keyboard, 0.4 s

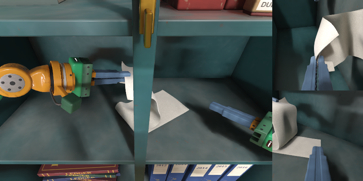R 220 270 275, -59 17 79, 80 -1 60, 0. L -30 200 320, 81 29 51, -25 96 -15, 3. Head 0 38. Camera 350, 0 61 79, 100 0 0

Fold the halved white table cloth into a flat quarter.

L> a46 r8 s36 i1 q3 l1 x3
